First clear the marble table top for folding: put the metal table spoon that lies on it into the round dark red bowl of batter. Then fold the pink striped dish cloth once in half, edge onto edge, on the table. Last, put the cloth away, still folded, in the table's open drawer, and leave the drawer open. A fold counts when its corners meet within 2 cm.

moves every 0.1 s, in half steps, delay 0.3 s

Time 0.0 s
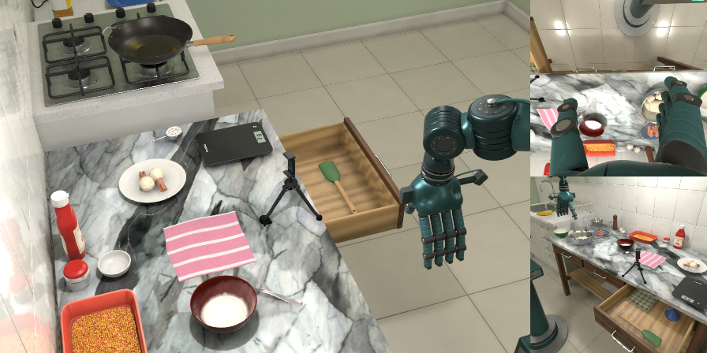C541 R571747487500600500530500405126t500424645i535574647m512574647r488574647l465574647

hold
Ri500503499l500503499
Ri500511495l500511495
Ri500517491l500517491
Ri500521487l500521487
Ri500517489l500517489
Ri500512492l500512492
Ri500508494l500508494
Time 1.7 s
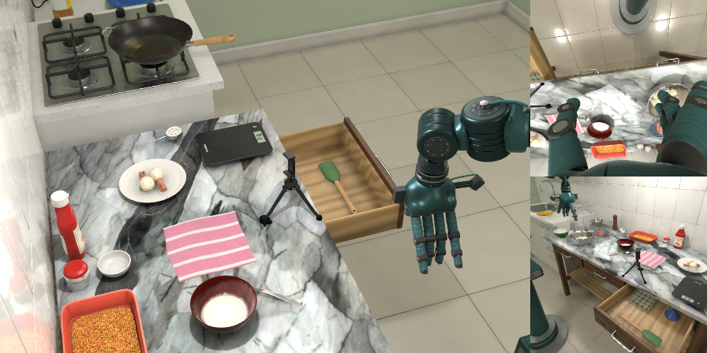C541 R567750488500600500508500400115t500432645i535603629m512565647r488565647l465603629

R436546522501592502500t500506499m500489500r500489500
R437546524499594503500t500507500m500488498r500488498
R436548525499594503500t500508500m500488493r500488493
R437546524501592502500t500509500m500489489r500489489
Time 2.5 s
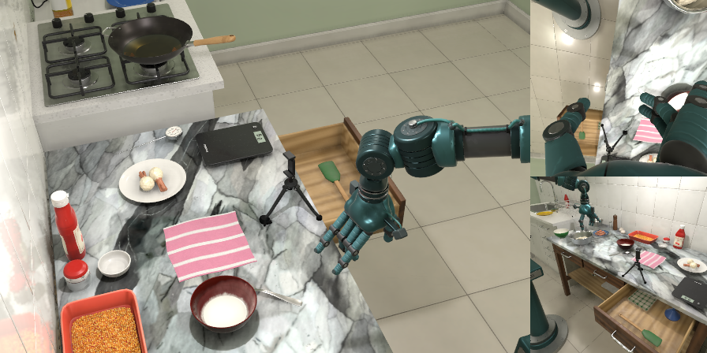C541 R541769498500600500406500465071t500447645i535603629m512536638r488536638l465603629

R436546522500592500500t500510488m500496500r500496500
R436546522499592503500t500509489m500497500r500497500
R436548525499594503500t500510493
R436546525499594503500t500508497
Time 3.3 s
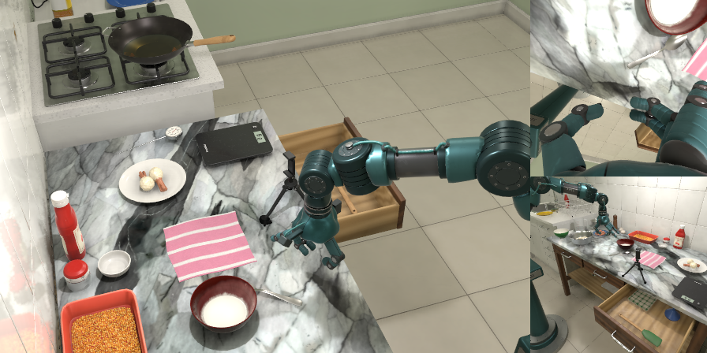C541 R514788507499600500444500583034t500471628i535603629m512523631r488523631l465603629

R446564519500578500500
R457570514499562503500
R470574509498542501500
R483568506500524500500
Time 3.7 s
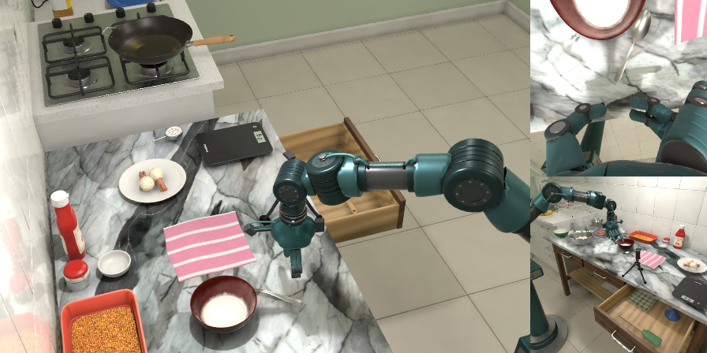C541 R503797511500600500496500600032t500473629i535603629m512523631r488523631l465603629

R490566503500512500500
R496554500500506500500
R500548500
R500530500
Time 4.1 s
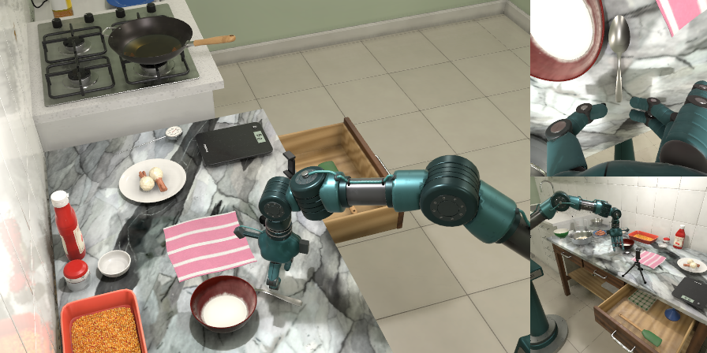C541 R496812514500600500530500596031t500474629i535603629m512523631r488523631l465603629

hold
R500502500
hold
Rt500499500
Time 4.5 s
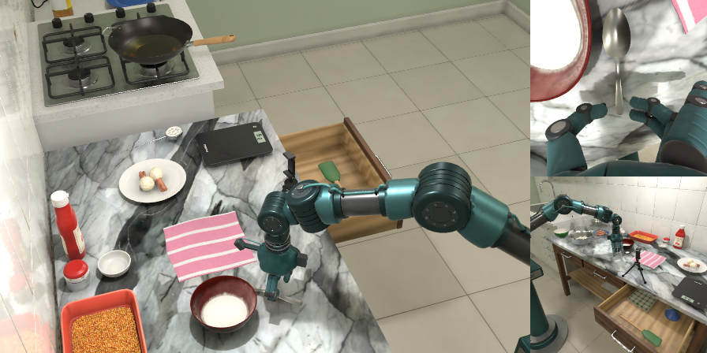C541 R496821514500600500532500595031t500474629i535603629m512523631r488523631l465603629

R498506501500498500500m500499500r500499500
R497518502502496499500t500502499i500499501m500497499r500497499l500499501
R497528502t500502500i500500499m500499500r500499500l500500499
R498528501500498500500t500502499i500499500m500498499r500498499l500499500
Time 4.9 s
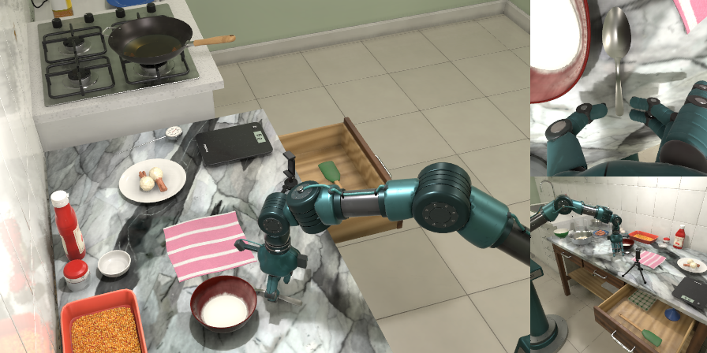C541 R496822514500600500532500595031t500474629i535603629m512523631r488523631l465603629

R501526502t500501500i500501499m500501500r500501500l500501499
R500524500i500504496l500504496
R500518500i500504496m500501500r500501500l500504496
hold
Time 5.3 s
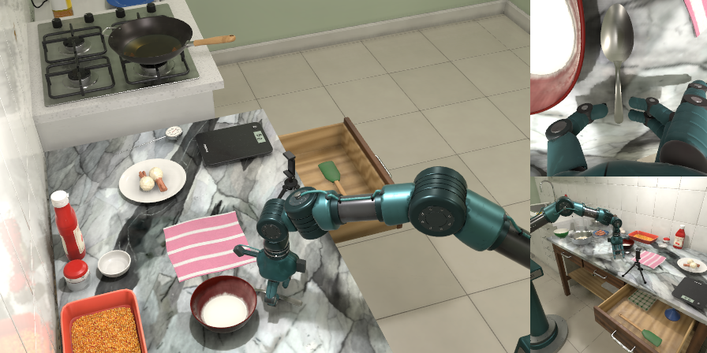C541 R495827514500600500530500595028t500475628i535599632m512521630r488521630l465599632

Ri500504497l500504497
hold
Ri500503497l500503497
R500502500
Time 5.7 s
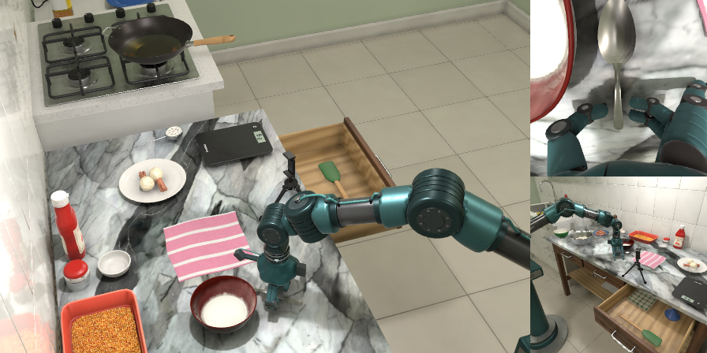C541 R495830514500600500530500595028t500475628i535600632m512522630r488522630l465600632

R499506498
R499510498
R500510500
R500510500
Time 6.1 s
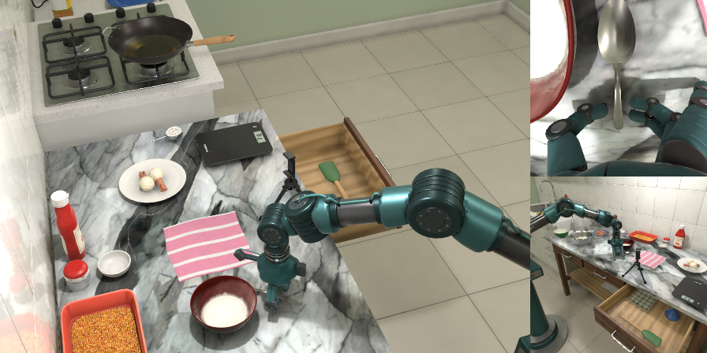C541 R495830514500600500530500595028t500475628i535603629m512522630r488522630l465603629

R500510500
R500510500
R500500500
Rm500500501r500500501
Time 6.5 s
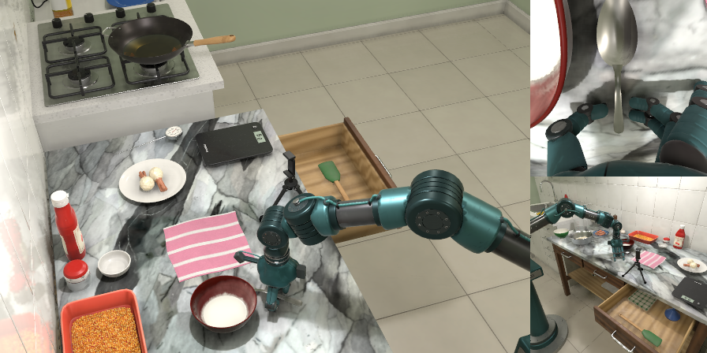C541 R495832514500600500530500595028t500476628i535603629m512522630r488522630l465603629

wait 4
Rt500503500m500497500r500497500
Rt500505500m500495500r500495500
Rm500495500r500495500
Rt500504500m500495500r500495500
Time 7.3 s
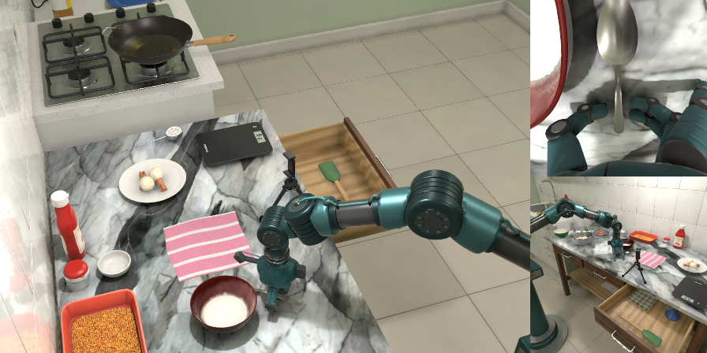C541 R495832514500600500530500595028t500476628i535603629m512522631r488522631l465603629

Rt500503500m500495500r500495500
R500502500t500503500m500495500r500495500
Rt500503500m500495500r500495500
R500504500t500504500m500495500r500495500
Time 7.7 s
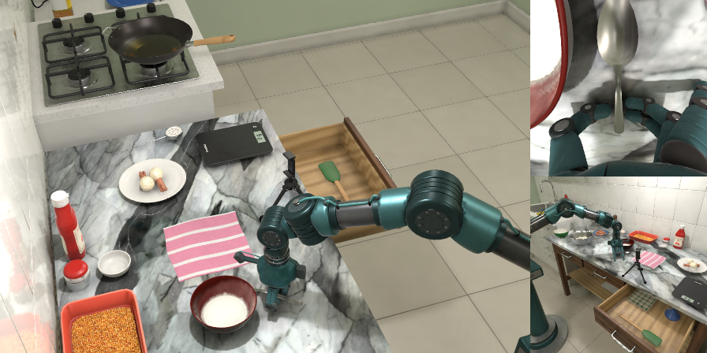C541 R495832514500600500530500595018t500480628i535603629m512517630r488517630l465603629

Rt500504500m500495500r500495500
Rt500504500m500495500r500495500
Rt500499500m500495500r500501500
R501502502t500500499m500500499r500499500
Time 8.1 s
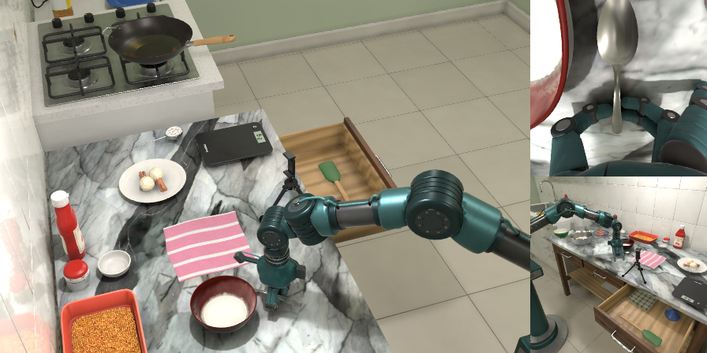C541 R495832514500600500530500595010t500483628i535603629m512511630r488511630l465603629

Rt500502499i500497503m500499499r500498499l500497503
Rt500504498i500494505l500494505
Ri500494505m500498499r500497498l500494505
Ri500494505r500497499l500494505
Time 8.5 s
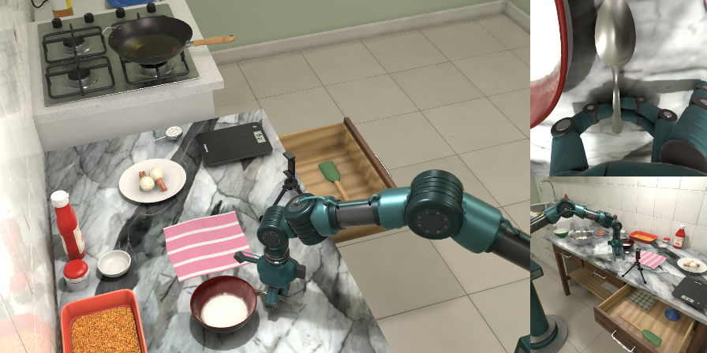C541 R495832514500600500530500595008t500483628i535603629m512508630r488510631l465603629

Ri500494505l500494505
hold
hold
R501494502i500494505l500494505
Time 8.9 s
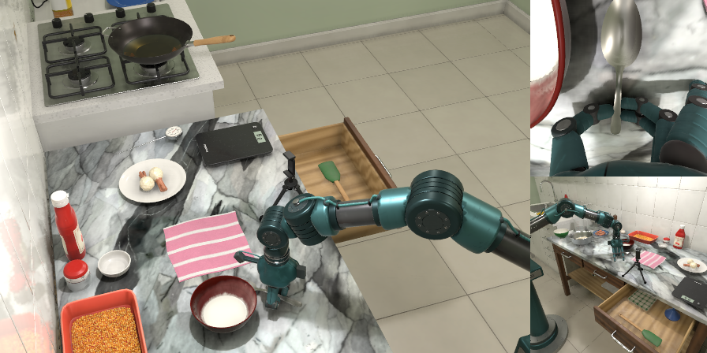C541 R495832514500600501530499595007t500484628i535599632m512509630r488510630l465599632

R504480507
R507456515t500503499i500494505m500497499l500494504
R508432516499500503500
R506408517500500504500
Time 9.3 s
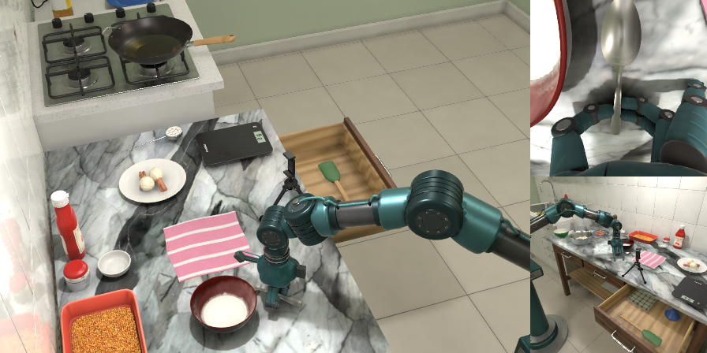C541 R496831515501600501530499595007t500484628i535596635m512509630r488509631l465596635

R506396517500496504500
R498392515501480509500
R486402508503464512500
R474432499506446513500t500502500i500503498m500498499l500506496
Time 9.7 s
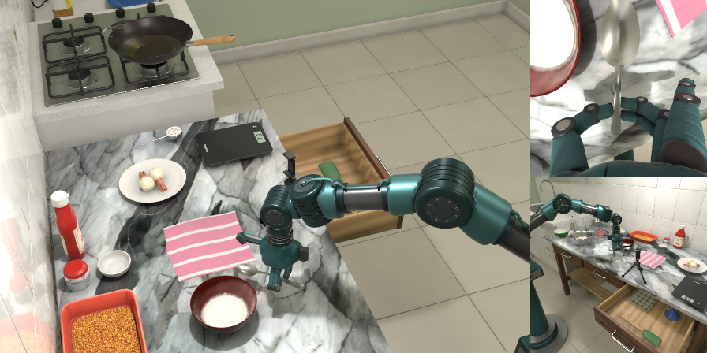C541 R497816518498600501530500595007t500484628i535590640m512508631r488509631l465587641

R467466492509438511500
R463486490512434512500t500503499l500506496
R462490488513432513500m500498498
R462494491513432513500t500504498l500502498
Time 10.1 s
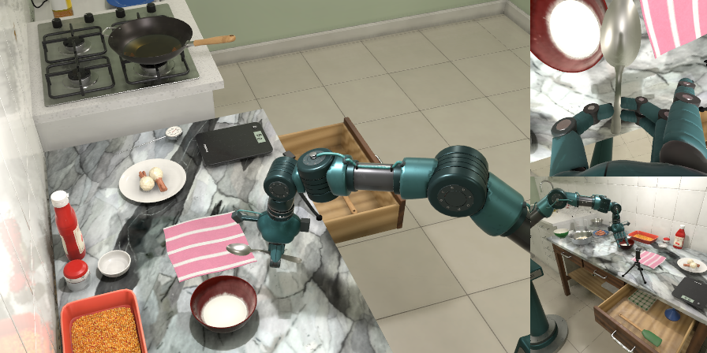C541 R493799519490599502501498600007t500484628i535590639m512508631r488509631l465587641

R460492489516432514500
R460492489517432513500i500499500
R462492488519434512500
R462494488520434514500
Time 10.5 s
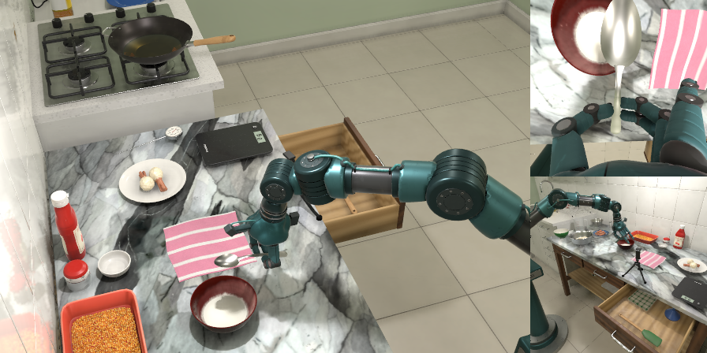C541 R485797517480598504456488589007t500484628i535592638m512508630r488509631l465590639

R462492488522434513500i500496503l500504497
R463492490523434512500i500494504
R462494488526436512500
R462492488526438512500i500499500
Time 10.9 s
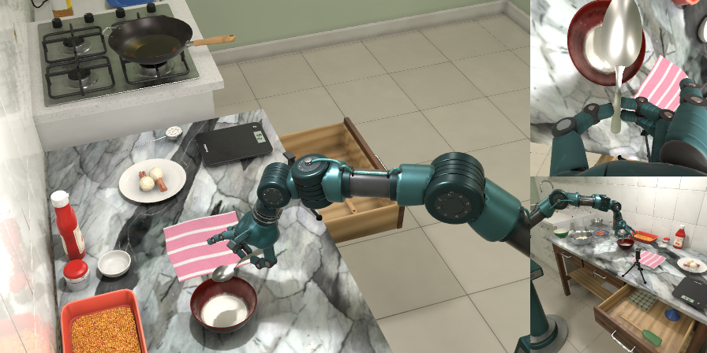C541 R476795514468595505419470551007t500484628i535590639m512508630r488509631l465587641

R462492488529436513500i500500499
R462492491531436512500i500499500
R462494488531438512500i500497502
R462494488532440511500
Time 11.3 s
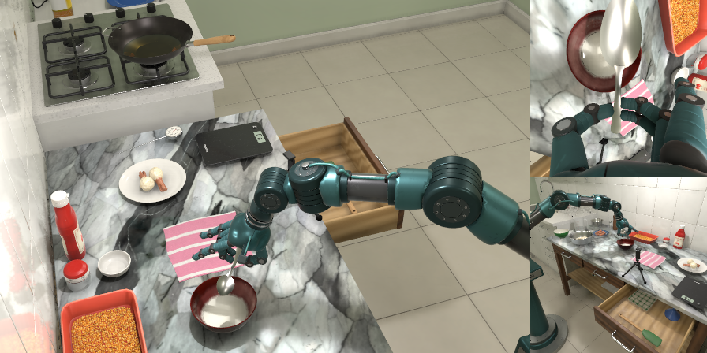C541 R469794512460591506409459511007t500484628i535586642m512508630r488509631l465587641

R462492488533440512500
R460492489536440513500
R462494491538442512500
R462492488539444514500i500501499m500498499
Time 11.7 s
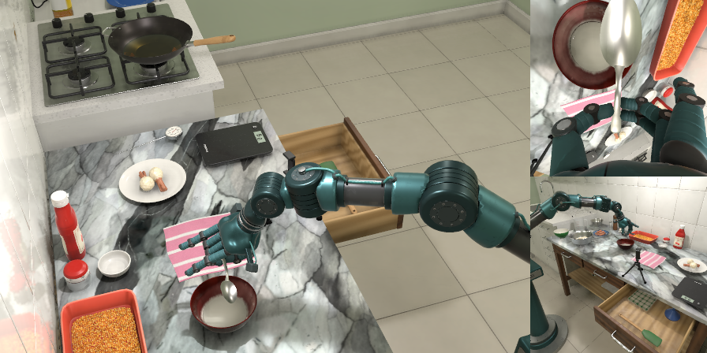C541 R460792509449586506422456456006t500484628i535583643m512508630r488509631l465587641

R462494488541444513500
R464506491538450512500
R470522493534458510500i500499500
R481534495520474506500
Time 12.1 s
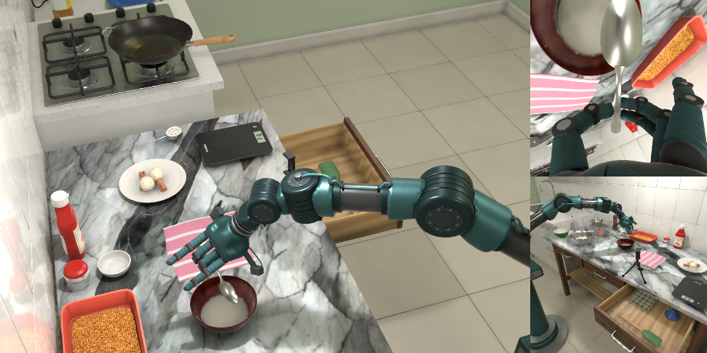C541 R453791507440580506447465423006t500484628i535583643m512508630r488509631l465587641

R493534497
R500524500501498502500t500503499
Rt500502499i500503499m500499500l500506496
R500500500i500504498l500507495
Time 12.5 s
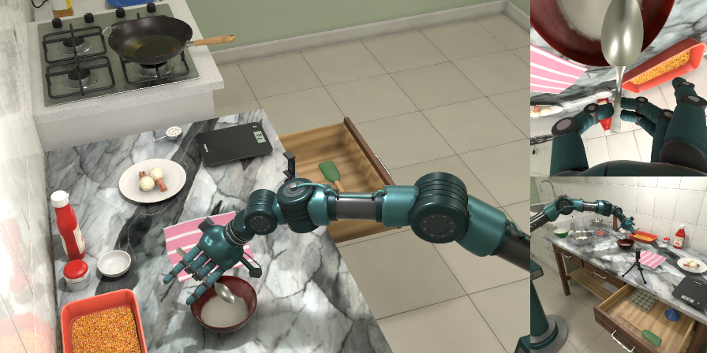C541 R448795506434575505470480407006t500484628i535582643m512508630r488509631l465587641

Ri500504498
R500502500i500503498m500498499
R500510500
R500522500
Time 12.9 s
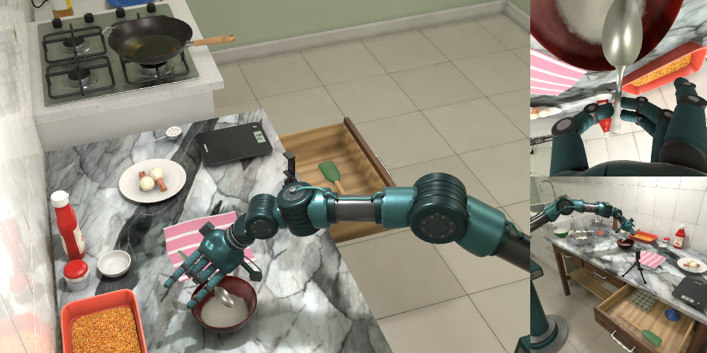C541 R448797506434575505470480407007t500484628i535586641m512509631r488509631l465590639

R500530500
R501532502
R501532502498500501500
R499532503
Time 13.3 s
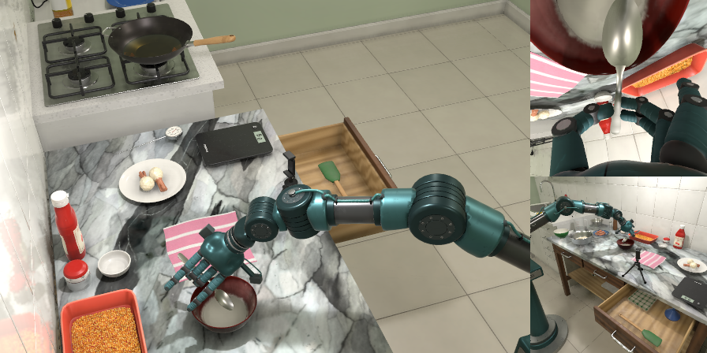C541 R448800506434575505470480407007t500484628i535587640m512509631r488509631l465590639

R500530500
R500526500
R500516500
hold
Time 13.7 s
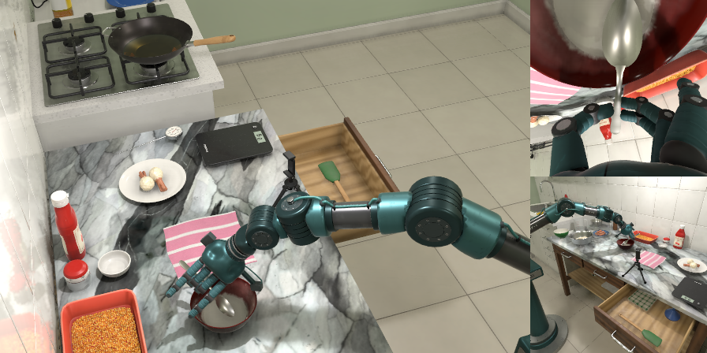C541 R448807506434575504470479407007t500484628i535588640m512509631r488509631l465590639

hold
hold
Ri500501500r500498499
Rt500501500m500499500r500499500l500501499
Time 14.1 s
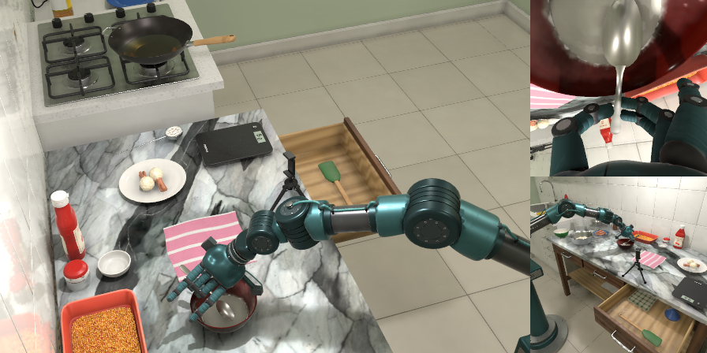C541 R448810506434575504470479407007t500484628i535588640m512509631r488509631l465590639

Rt500499500i500499500m500501500r500501500l500501500
Ri500499500
Rt500499500m500501500r500501500
Rt500498500m500501500r500501500l500501500
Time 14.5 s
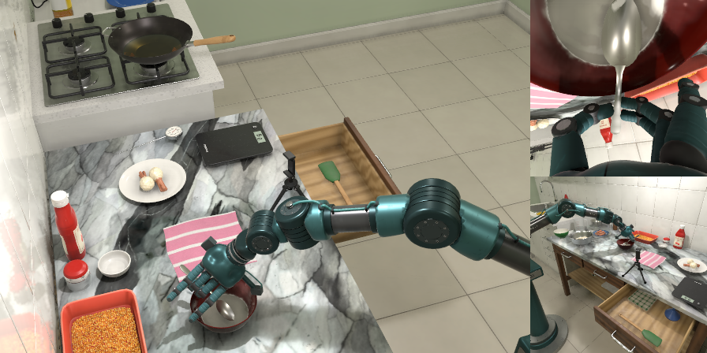C541 R448809506434575504470479407007t500484629i535589640m512509631r488510631l465589640

Rt500496500m500503500r500503500
Rt500492499i500505497m500509499r500508499l500504497
Rt500494500i500509494l500506495
Rt500497500i500511492l500505496
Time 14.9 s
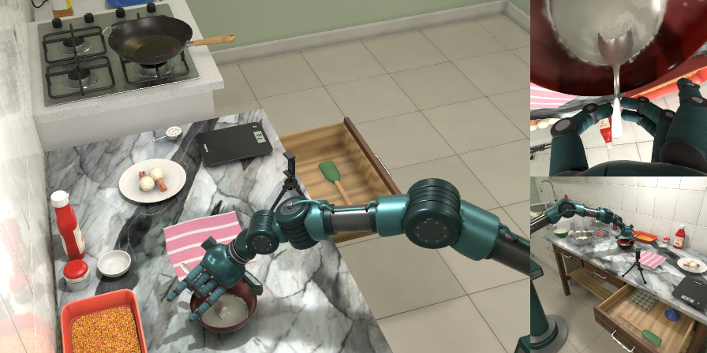C541 R448809506434575504470479407011t500482629i535588640m512511631r488512631l465591639

Rt500501500i500509493l500510492
Ri500507495l500510492
hold
Ri500502498l500506494
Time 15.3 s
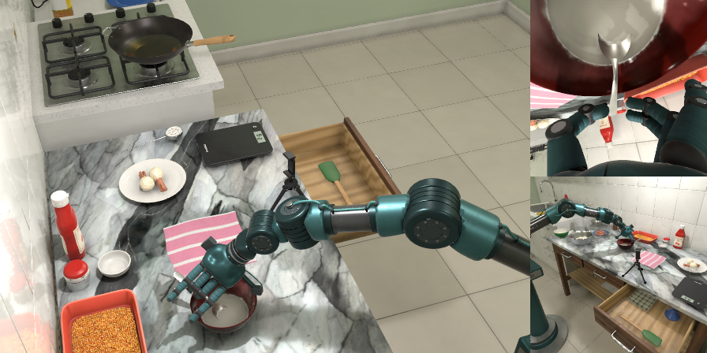C541 R448809506434575504470479407023t500477628i535597634m512518630r488519630l465592638

Rl500503497
Rl500503497
Ri500504496
R500498500t500498500i500504496m500502500r500502500
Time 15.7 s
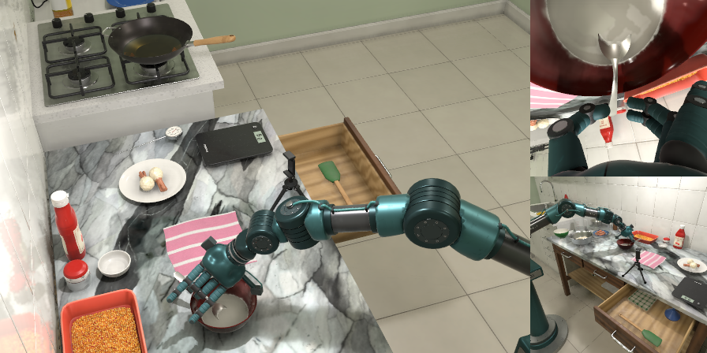C541 R448809506434575504470479407022t500478628i535601630m512519630r488519630l465600631

R503484501t500496500i500504496m500504500r500504500
R507468500i500504496
R512444500i500504496
R515428498i500504496
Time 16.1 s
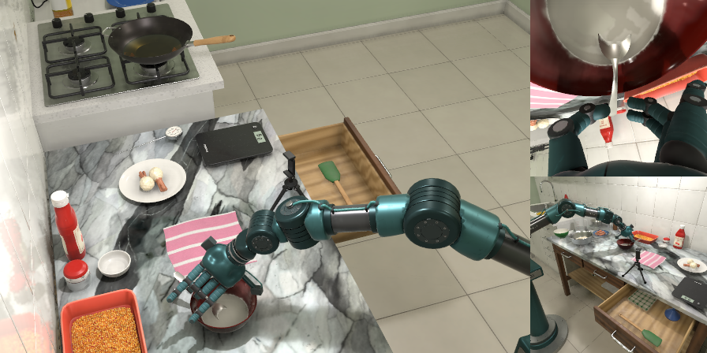C541 R448808506434575504470479407025t500478628i535599632m512521631r488521630l465600631

R518414499
R518420499502500499500
R512438500
R506460499i500504496
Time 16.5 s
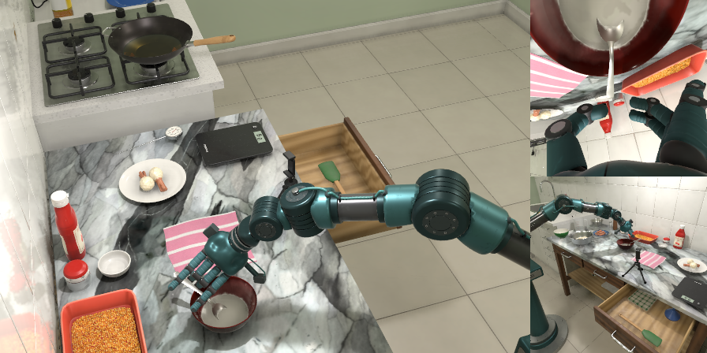C541 R450797506433575504470479407029t500475628i535598633m512523631r488523630l465600631

R504480500
hold
R500500500
Ri500504496
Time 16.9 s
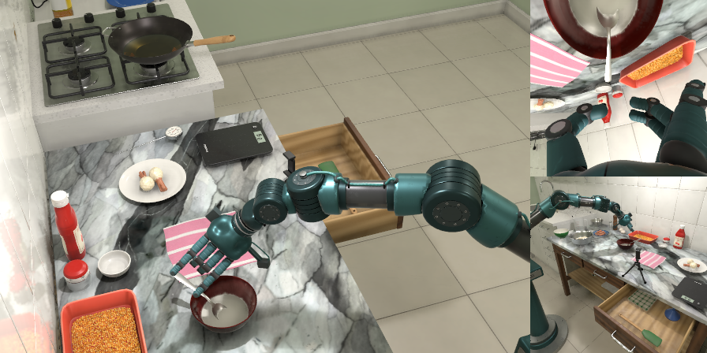C541 R453785506434575505470480407030t500475628i535598633m512523631r488523630l465600631

Rt500500501i500502498r500500501l500502498
Rt500494507i500499500m500505505r500505505l500499501
Rt500481515i500491506m500521515r500521515l500491507
Rt500465518i500483510m500539517r500539517l500482512
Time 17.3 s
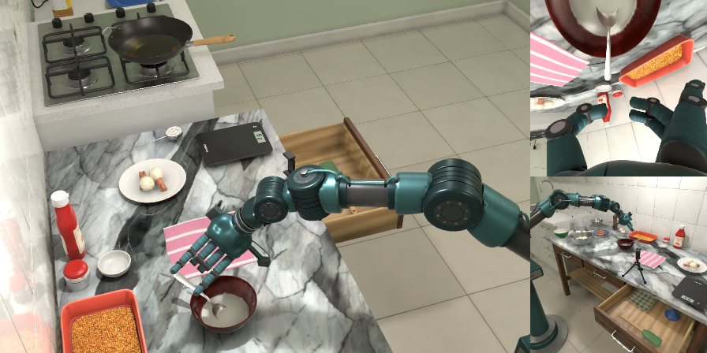C541 R453785506434575505470480407030t500475628i535598634m512523631r488523630l465600631

Rt500456511i500485508m500544510r500544510l500477513
Ri500492504m500530502r500530502l500482509
hold
Rt500489498m500504499r500505499
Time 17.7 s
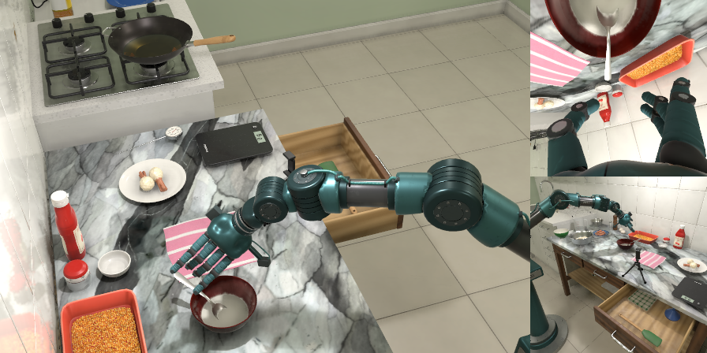C541 R453785506434575505470480407094t500447646i535579646m512559648r488559649l465584642

Rt500495498i500503497
R501500502500502500500t500500499i500499498m500499500r500499500l500497500
R501502506491512501500t500505499i500496498m500495500r500494500l500494500
R500502512481524500500t500508499i500492498m500492500r500491500l500491500
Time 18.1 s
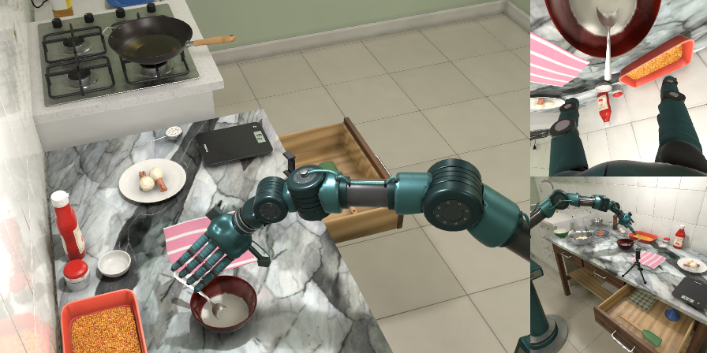C541 R453785506434575505470480407126t500426645i535573649m512573647r488574647l465575646

R501504521467542499500t500509500i500492498m500490500r500490500l500490500
R502506527455556499500t500510500i500492499m500490500r500490500l500490500
R504506533449568501500t500508499i500492499m500490499r500490499l500490499
R505506535447572502500t500507499i500491499m500490499r500490499l500489499
